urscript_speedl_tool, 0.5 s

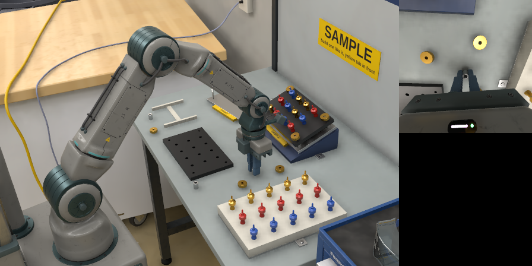R 88 964 1250, -1 100 0, 51 0 -86, 13. Base. Camera 1782, -4 55 83, 100 7 0

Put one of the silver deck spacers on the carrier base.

speedl(in_tool([0.007, -0.010, -0.042, 0.00, 0.00, 0.05]), a=5)
rq_move(255)
set_base([0.000, 0.000, 0.000])
